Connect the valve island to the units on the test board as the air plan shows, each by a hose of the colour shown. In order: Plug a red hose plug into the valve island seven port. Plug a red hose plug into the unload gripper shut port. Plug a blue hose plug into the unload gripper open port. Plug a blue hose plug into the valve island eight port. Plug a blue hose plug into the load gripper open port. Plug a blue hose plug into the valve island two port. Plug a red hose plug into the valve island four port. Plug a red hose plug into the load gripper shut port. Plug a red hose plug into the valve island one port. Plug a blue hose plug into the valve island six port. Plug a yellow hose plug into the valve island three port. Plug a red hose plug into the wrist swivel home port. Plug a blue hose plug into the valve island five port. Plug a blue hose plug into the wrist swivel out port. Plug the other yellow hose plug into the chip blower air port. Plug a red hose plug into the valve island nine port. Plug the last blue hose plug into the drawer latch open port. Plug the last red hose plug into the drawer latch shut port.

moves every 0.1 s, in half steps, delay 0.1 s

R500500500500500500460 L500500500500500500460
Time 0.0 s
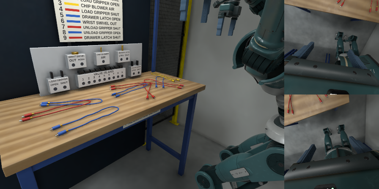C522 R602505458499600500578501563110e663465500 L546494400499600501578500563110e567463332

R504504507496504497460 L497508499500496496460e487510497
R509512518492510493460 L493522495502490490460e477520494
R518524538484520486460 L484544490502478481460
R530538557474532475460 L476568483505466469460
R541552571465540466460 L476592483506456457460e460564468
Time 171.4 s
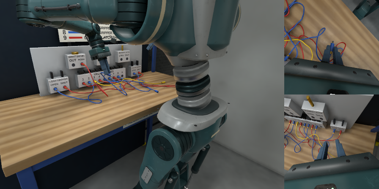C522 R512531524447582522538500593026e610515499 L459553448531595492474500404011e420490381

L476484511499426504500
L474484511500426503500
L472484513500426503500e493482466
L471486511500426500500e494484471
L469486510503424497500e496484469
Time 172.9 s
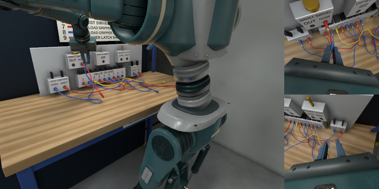C522 R512531524447582522538500593026e610515499 L431541456488587548597500524011e417481357

L448514510510444507500
L457524518506458505500
L466530523503472503500
L474524522501484501500
L482516516500492500500
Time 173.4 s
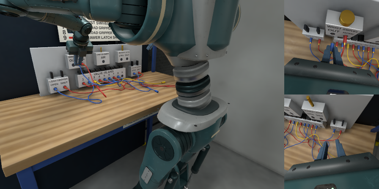C522 R512531524447582522538500592026e610515499 L418544459464582544577500564011e417485364

L492508509
L496504502
L499500501
hold
hold
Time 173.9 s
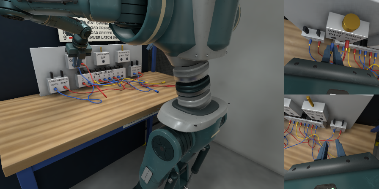C522 R512531524447582522538500593026e610515499 L416547462462582543574500567011e417486367

hold
L497496500499500499500
L496494502
L494496503499500499500
L496500504
L493500507
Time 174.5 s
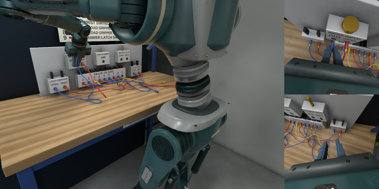C522 R512531524447582522538500593026e610515499 L415546462463583542574500567011e417486367

L489500512e502496510
L485498513501500501500e502492510
L482496516504500504500
L480494519
L476494521505500507500
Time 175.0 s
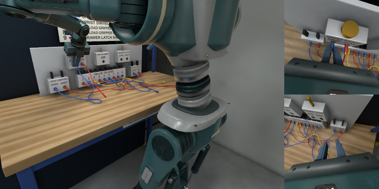C522 R512531524447582522538500593026e610515499 L413546464463583542575500567011e417485369

L476494521
L481496515504498504500
L492498506503498500500
L499500499500498500500
L501500496
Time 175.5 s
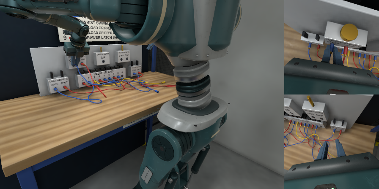C522 R512531524447582522538500593026e610515499 L412546465463583541574500567011e417485370

hold
hold
L501500499499500499515
hold
hold
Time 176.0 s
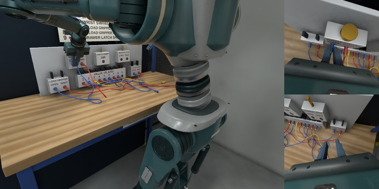C522 R512531524447582522538500592026e610515499 L412546465462583542574500567011e417485370

hold
hold
R504506498500508500500 L503492497500502500500
R507512495500518500500 L507484493
R514522494500534500500 L510472483500506500500
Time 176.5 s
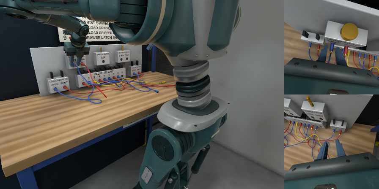C522 R512531524447582522539500592026e610515499 L413546465463583541574500567026e417485369

R521532492500550500500 L511462473500510500500
R526542489500564500500 L508460453501516499500
R528546487500572500500 L501462433501524499500
R528548487501576501500 L490470416501534499500e506490384
R529550486501576501500 L483476406503538500500
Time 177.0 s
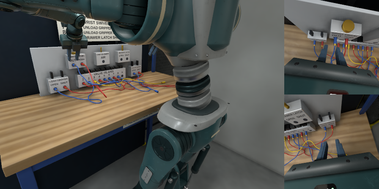C522 R518541522464582545578500562026e609520497 L415536454468583546582500557026e416482355

R531548487500576500500 L484484413501536499500
R529548489500576500500 L487486428501530499500
R525544490500568500500e454538488 L491492454500520500500
R522540490500558500500e471492514 L494496473500510500500
R522538490499556501500e478438545 L496498486500506500500
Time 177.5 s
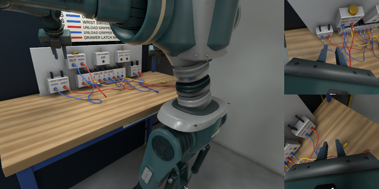C522 R526554518501582558600500498026e596533494 L410531434482582554595500531026e422483328

R526542492497562500500e474416555 L498500493
R531546490499568499500e465426544
R531550490500570500500e466456526
R529552492500570500500e471482511
R525550493499562501500e480504501 L500500500
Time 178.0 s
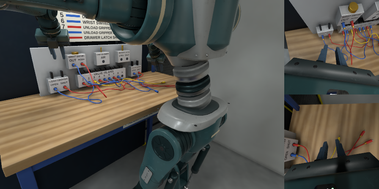C522 R533566516533582548582500443026e588518505 L410531432484582555596500528026e423484326

R520546496499548501500e488516495
R514536499500530500500
R507522501500516500500
R503512500500508500500
R501506501
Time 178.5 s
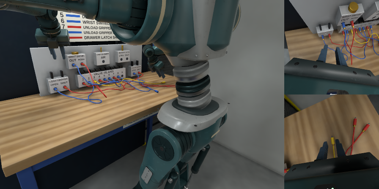C522 R537576515549582531554500416026e585520504 L410531432484582555596500528026e423484326

hold
hold
hold
R501506501499502501500
R504516504
R509526505500502500500
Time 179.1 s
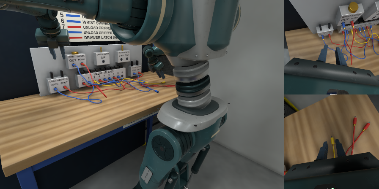C522 R538578515549582530552500415026e585521504 L410531432484582555596500528026e423484326

R510532507500502500500
R509532505500502500500
R506526505500502500500
R503516503
R501508501
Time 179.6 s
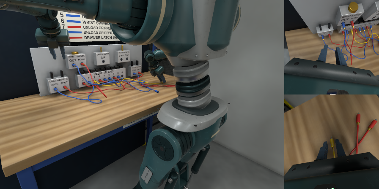C522 R540585517550582529550500414026e586523503 L410531432484582555596500528026e423484326

hold
hold
R500500500
hold
R500500500500500500474
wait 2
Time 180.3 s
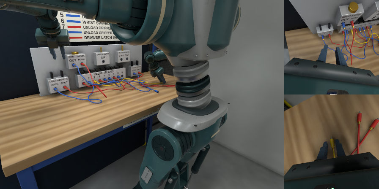C522 R540586517549582529550500414021e586523502 L410531432484582555596500528026e423484326

hold
hold
hold
R500498500
R499490499499498501500
R497480497499494501500
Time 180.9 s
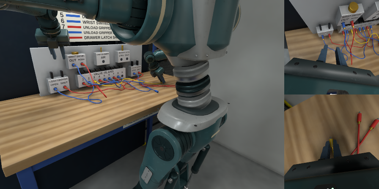C522 R540586517549582529550500414011e586523502 L410531432484582555596500528026e423484326

R491464495499488501500
R478448491497482503500
R458436484493474507500e494472513
R438430476489464512500e481466515
R421432468487456515500e466452520
